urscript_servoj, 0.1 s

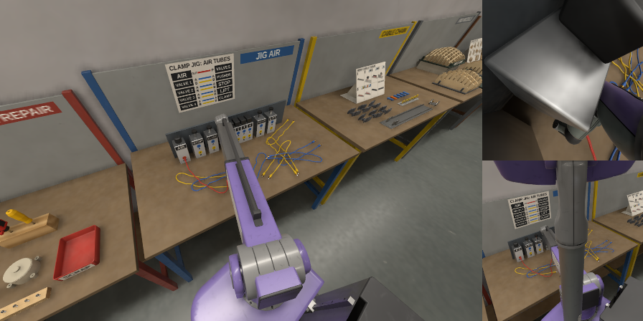R joints 28 83 293 -15 -79 79, 740 -389 35, 10 36 -93, -23 -90 -37, 0, tips 18 36 103, 19 60 105, 7 32 69, -8 29 64, -17 31 57. Torso joints 708. Base. Camera 18 117 838, 51 -45 -73, -66 -75 0
servoj([0.4833, 1.4479, 0.293, -0.2629, -1.3840, 1.3830])
rq_move(255)
set_thumb([0.018, 0.036, 0.103])
set_index([0.019, 0.060, 0.105])
set_middle([0.007, 0.032, 0.069])
set_ring([-0.008, 0.029, 0.064])
set_little([-0.017, 0.031, 0.057])
set_torso([0.708])
set_base([0.000, 0.000, 0.0000])

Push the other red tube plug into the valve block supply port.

servoj([0.4839, 1.4475, 0.292, -0.2637, -1.3835, 1.3838])
set_index([0.019, 0.061, 0.105])
set_ring([-0.009, 0.029, 0.064])
set_base([0.000, 0.000, 0.0002])
